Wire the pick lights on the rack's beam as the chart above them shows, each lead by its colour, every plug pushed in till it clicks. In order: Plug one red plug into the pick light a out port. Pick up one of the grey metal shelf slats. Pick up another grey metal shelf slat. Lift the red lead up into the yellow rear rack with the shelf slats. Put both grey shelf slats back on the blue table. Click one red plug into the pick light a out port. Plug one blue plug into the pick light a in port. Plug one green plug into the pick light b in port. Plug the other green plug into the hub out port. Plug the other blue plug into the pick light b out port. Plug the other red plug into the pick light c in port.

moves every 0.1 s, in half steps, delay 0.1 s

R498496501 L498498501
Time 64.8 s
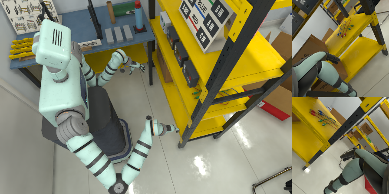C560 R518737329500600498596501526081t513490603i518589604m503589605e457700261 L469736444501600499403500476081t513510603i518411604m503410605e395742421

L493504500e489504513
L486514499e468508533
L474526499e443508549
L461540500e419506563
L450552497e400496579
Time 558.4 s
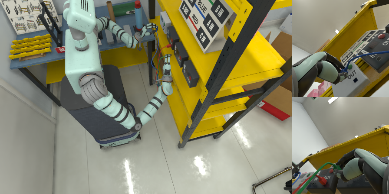C560 R519691435508490599507401489009t514531603i518551605m504553605e469726339 L502686497599501515499600501009t515470604i518448605m503449604e406704539

L495498487503522501500
L496500486503522501500
L498500485500522500500
L498500485500522500500
L496500486500520500500
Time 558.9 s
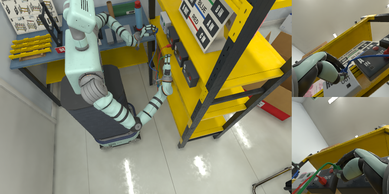C560 R519691435508490599507401489009t514531603i518551605m504553605e469726339 L502687493600501494499600502009t514470604i517448605m503448605e406696543

L497500488501520502500
L499498487501522502500
L499498487500522500500
L499500487500522500500
L501500486501522502500
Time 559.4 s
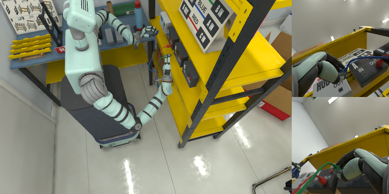C560 R519691435508490599507401489009t514531603i518551605m504553605e469726339 L502688489597502474499600503009t514470604i517448605m503448605e406691545

L501500486501522502500
L501498486500522500500
L501498486500522500500
L502498487500522500500
L502498487503522501500
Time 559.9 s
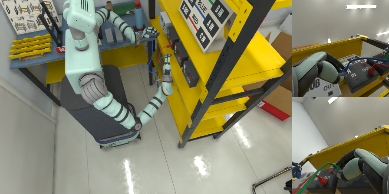C560 R519691435508490599507401489009t513531603i518551605m504553605e469726339 L503688484589503454499600503009t514470604i517448605m503448605e409687546

L504498486503522501500
L506498487500522500500
L506500487500522500500
L506500487501522502500
L506498487501522502500
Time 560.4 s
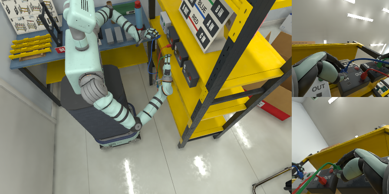C560 R519691435508490599507401489009t513531603i518551605m504553605e469726339 L505689480577503436499600504009t514470604i517448605m503448605e414685545

L508498486501522502500
Rt503515494 L509498488501520502500
L509498488500520500500
L509498488500522500500
L508498491501520502500
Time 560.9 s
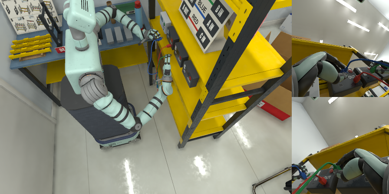C560 R519691435508490599507401489009t514531603i518551605m504553605e469726339 L508689476562504422499600505009t514470604i517448605m503448605e421684544

L508498491501516502500
L505496493500512500500
L503496494500508500500
L501498497
hold
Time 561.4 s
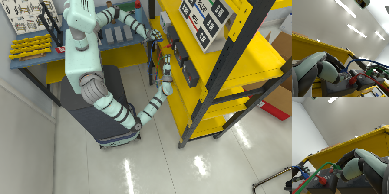C560 R519691435508490599507401489009t514531603i518551605m504553605e469726339 L510690474552505415499600505009t514470604i517448605m503448605e427684541

hold
hold
Lm501504499
hold
hold
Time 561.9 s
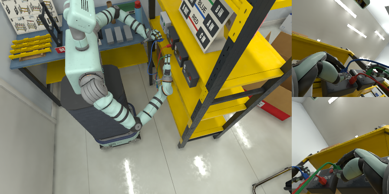C560 R519691435508490599507401489009t514531603i518551605m504553605e469726339 L510690474552505415499600505009t514470604i518448605m503448605e427684541

R499498498 L499496498499502498500
R502498499 L502496499498504497500
R504498500 L507496500498504497500
R507498500 L508496502496504498500
R507496500503500501500 L507498500495506496500
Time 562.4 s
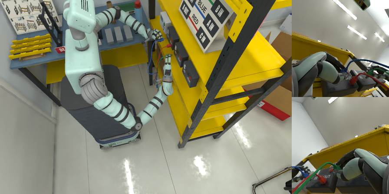C560 R521691435508490599507401489009t514531603i518551605m504553605e469726339 L511689475550502413501600503009t513470604i518448605m504448605e429685541

R507496500 L507498500495506496500
R507496500 L509498499495504496500
R505496501 L507498500495504496500
R504498500503500501500 L504498500496504498500
R503498498 L504496500499502498500
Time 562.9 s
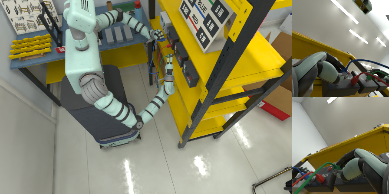C560 R523691436508488599507401488009t514531603i518551605m504553605e471726341 L514690475545496411505600499009t513470604i518448605m504448605e433687538

R501496497
R499496498
hold
hold
hold
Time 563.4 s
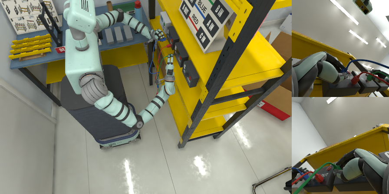C560 R524691435508487599508401487009t514531603i518551605m504553605e471726342 L514690475545496411506600498009t513470604i518448605m504448605e434688537

hold
L496498498
hold
hold
Rt504515494m500495498
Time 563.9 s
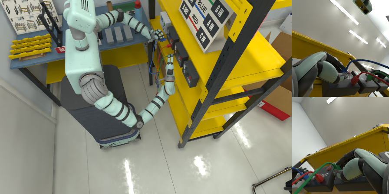C560 R524691435508487599508401487009t514531603i518551605m504553605e471726342 L514690475545496411506600498009t513470604i518448605m504448605e434688537

L497496499500502500500
Rt504517493i499486495 L497496499498500501500t502485494m500505498e508496498
R501496497496500500500t503519492i499485494m500495498 L499498498495498503500
R503496498490500499500t503521491i499484493m500494498 L499498498491496505500
L499496498493498504500
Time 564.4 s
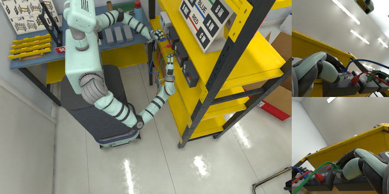C560 R524691435508490599508401489008t515531603i518551605m504553605e471725341 L514690476545494411504600495009t513470604i518448605m504448605e434687537

R502496499i498484493 L502496499
R502498499
R503498501 L502498499
R503496501 L503496501
R503496498 L503496501
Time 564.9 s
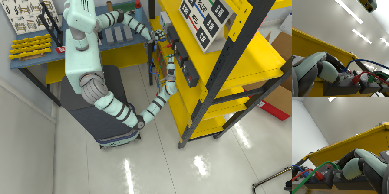C560 R525691436508492599507401491008t515531603i517551605m504552605e473724341 L515690476546493411503600493009t513469604i518448605m504448605e434688537

R503498498 L503496501
R504498500 L503496501
hold
R504498500t500521491i500484494 L502498499
hold
